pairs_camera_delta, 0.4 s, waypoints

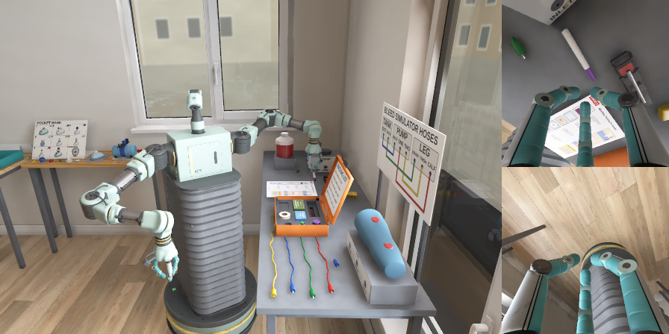R -321 420 1303, 3 94 35, -46 -30 84, 21, tips 0 -18 147, 16 9 147, -16 10 147. L 378 -3 2045, 3 94 35, 99 1 -12, 19, tips 0 17 147, 15 -9 147, -15 -9 147. Base. Camera 828, -3 -93 -35

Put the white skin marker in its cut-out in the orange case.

R: position x=+0 y=+0 z=+0 grip=+1 thumb thumb_x=+0 thumb_y=+0 thumb_z=+0 index index_x=+0 index_y=+0 index_z=+0 middle middle_x=+0 middle_y=+0 middle_z=+0 | L: position x=+13 y=-13 z=+44 rotation rx=+0.1 ry=-1.0 rz=-0.5 thumb thumb_x=+0 thumb_y=+0 thumb_z=+0 index index_x=+0 index_y=+0 index_z=+0 middle middle_x=+0 middle_y=+0 middle_z=+0 | base forward=+0 left=+0 turn_left=+0.0
